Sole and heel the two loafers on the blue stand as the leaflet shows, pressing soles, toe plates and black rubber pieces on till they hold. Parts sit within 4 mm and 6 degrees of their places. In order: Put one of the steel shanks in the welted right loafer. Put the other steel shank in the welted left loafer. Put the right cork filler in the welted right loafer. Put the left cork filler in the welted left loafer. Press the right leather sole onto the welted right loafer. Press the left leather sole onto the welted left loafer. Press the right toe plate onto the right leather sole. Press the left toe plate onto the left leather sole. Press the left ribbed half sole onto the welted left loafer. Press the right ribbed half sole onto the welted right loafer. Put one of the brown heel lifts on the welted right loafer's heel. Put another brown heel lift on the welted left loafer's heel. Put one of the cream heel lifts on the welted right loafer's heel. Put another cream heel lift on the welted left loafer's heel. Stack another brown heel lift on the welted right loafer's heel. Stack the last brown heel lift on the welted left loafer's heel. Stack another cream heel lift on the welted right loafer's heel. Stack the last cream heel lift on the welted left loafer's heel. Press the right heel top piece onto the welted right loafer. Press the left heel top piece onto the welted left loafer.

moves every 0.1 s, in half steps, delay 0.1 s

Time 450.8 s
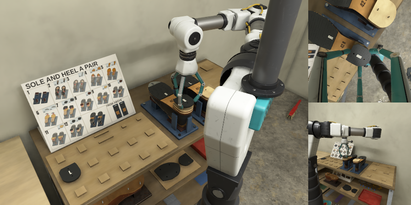C539 R536666457503600501560499420069t500460699i536522699m464521699e608597504

hold
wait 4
R499500496498500501500
R498504497498500504500
R499508498
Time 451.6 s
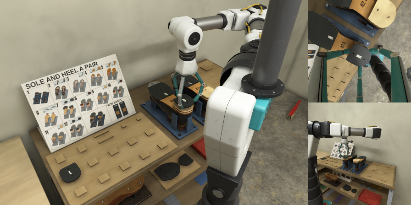C539 R536666457503600501560499420069t500460699i536521699m465521699e608597504

R500508497498500504500
R500510497498500501500
R500510497
R500510497
